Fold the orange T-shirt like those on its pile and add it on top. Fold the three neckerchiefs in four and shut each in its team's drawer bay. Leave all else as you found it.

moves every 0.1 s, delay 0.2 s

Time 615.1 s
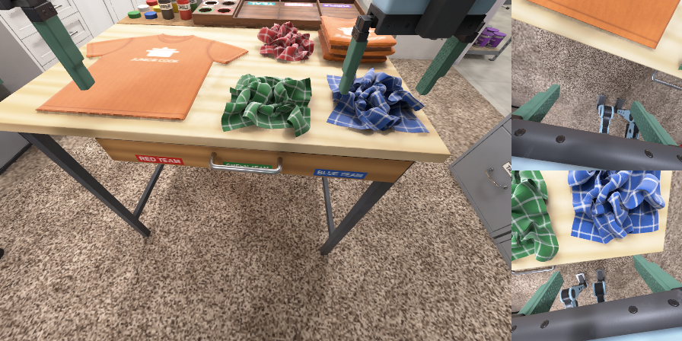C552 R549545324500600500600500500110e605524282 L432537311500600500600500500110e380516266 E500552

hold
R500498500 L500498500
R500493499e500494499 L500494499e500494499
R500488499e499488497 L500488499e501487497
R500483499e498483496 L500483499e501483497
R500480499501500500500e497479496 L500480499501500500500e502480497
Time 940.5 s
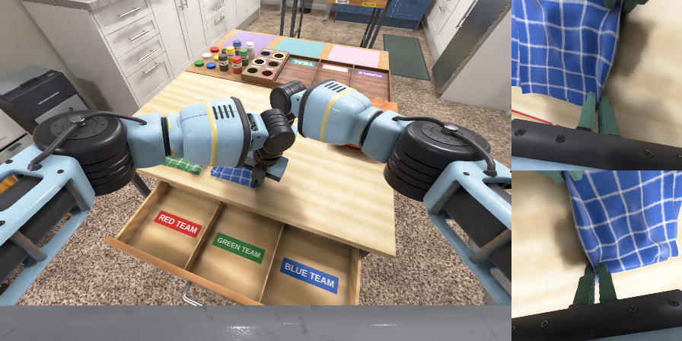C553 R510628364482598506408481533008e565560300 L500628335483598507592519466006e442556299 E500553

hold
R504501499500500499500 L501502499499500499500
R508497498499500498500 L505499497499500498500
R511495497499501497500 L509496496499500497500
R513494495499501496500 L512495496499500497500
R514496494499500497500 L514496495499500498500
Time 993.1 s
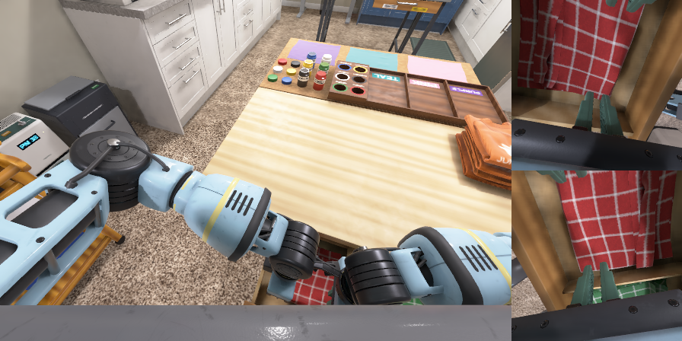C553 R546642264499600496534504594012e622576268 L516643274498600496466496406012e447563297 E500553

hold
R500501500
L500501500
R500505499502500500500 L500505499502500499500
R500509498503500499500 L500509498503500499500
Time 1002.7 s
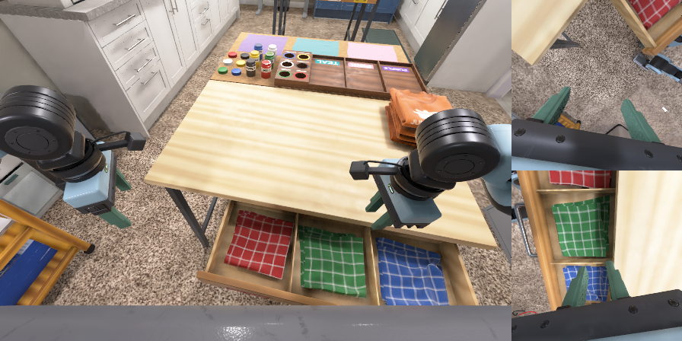C553 R563603296500600500499500600028e633548265 L433598300500600500535500406080e367538260 E500553

B468469466
B470471468
B474474472
B479478476
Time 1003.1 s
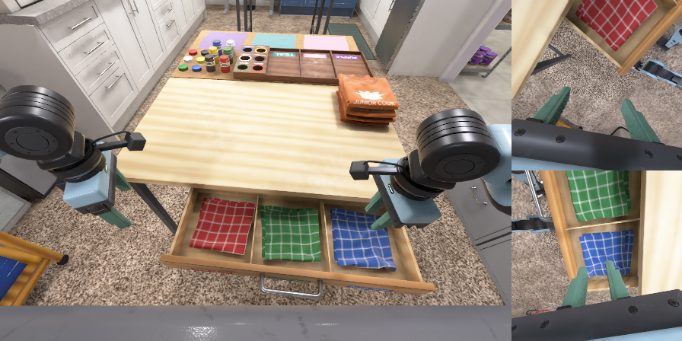C553 R563603296500600500499500600028e635548261 L432598300500600500535500407080e369538260 E500553

B484483482
B489489487
B494494493
hold
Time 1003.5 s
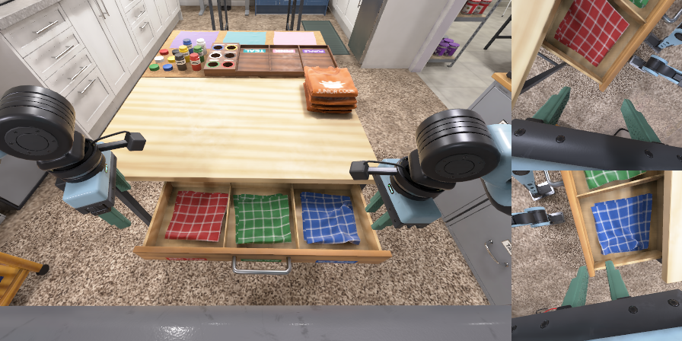C553 R562603296500600500499500600028e634548264 L432598300500600500536500407080e367538260 E500553

hold
hold
hold
hold
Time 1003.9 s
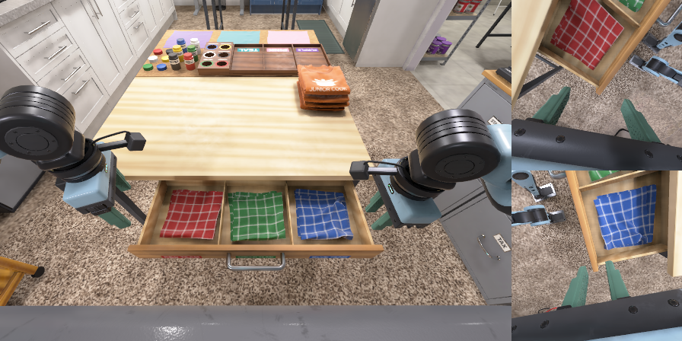C553 R563603296500600500499500600028e633548265 L433598300500600500535500406080e367538260 E500553

R483503495501500500500
R466506490502500500500
R460508488
R462508488502500500500
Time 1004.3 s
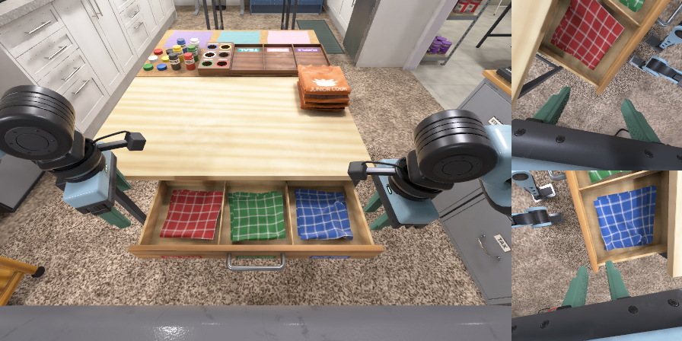C553 R557604295500600501499499600028e629550270 L432598300500600500535500407080e367538260 E500553

R463510488502500500500
R464513488502500500500e469510526
R465515490502500500500
R466515491502500500500
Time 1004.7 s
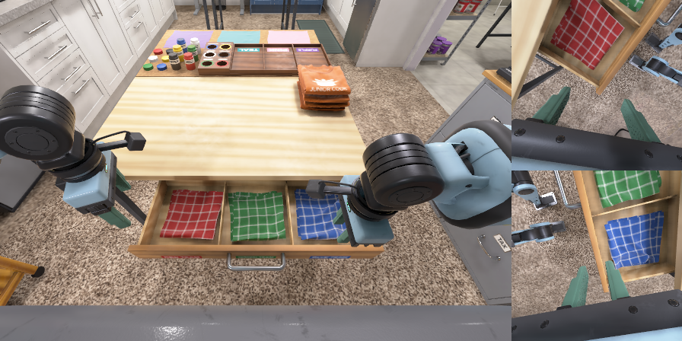C553 R543608290500600503499497600028e620554279 L433598300500600500535500406080e367538260 E500553

R467516491
R468516491502500501500
R466517490
R464518488502500500500
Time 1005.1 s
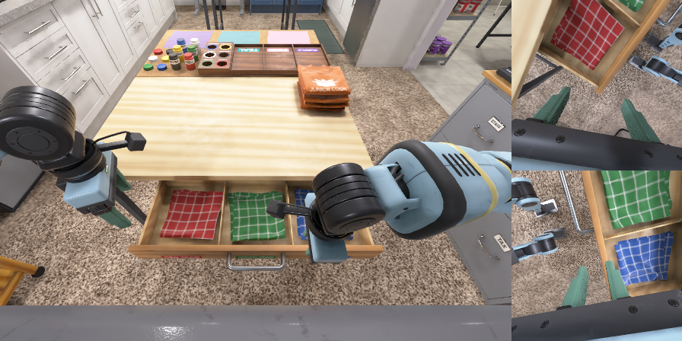C553 R526616285500600506499494600028e601562290 L433599300500600500535500406080e367538260 E500553

R464521488503500500500
R466523489503500500500e461516507
R473523492502500500500
R482523495502500501500
